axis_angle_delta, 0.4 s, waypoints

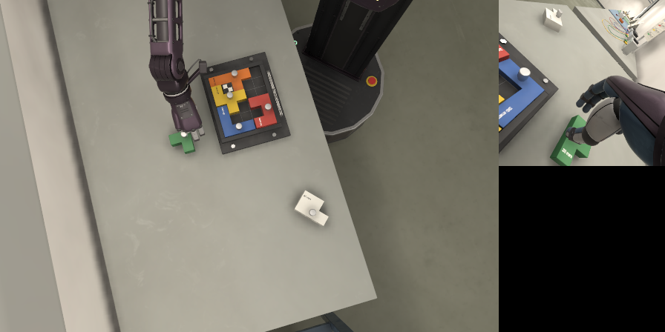R 566 -226 92, 1 -1 -100, 67 75 0, 33, tips 12 16 104, 18 62 105, 3 62 105, -7 27 57, -16 28 52. Base. Camera 745 32 1130, -14 -8 -99, -48 88 0

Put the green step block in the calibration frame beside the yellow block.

position: 3.0 -2.7 -1.2; rotation: 0.03 0.00 1.00 19.0; gripper: 3.3; thumb: 0.0 0.0 0.0; middle: 0.0 0.0 0.0; ring: 0.0 -0.1 0.0; little: 0.1 0.0 0.0
base: 0.0 0.0 0.0
